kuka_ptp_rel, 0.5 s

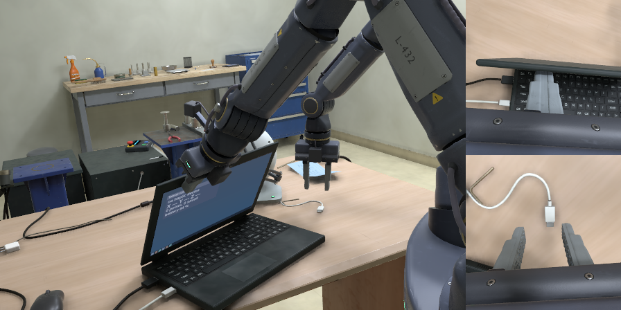R joints 48 33 12 94 -30 42 70, 404 -491 825, 4 1 -100, -100 -3 -4, 43. L joints -51 52 -28 95 -33 1 40, 583 -93 961, 66 -31 -68, -42 -91 0, 0. Torso joints 504. Camera 184 670 1262, 35 -89 -27, -94 -34 -8

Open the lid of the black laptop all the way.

R: PTP_REL {A1 -0.92, A2 0.93, A3 -1.64, A4 0.20, A5 -1.04, A6 -0.14, A7 2.08}
R: GRIP(48.2)
L: PTP_REL {A1 4.38, A2 11.46, A3 -1.43, A4 -19.37, A5 2.66, A6 -3.51, A7 0.48}
